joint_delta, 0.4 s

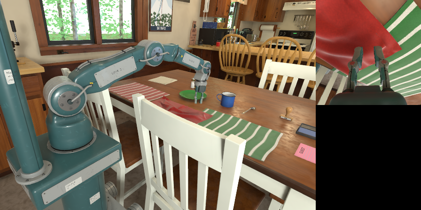R joints 103 65 46 0 69 -56, -133 -675 835, 0 0 -100, -73 -68 -1, 19. Base. Camera -585 248 1232, 58 -71 -39, -77 -64 3

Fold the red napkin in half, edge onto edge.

R542522487496490530500 B500500500
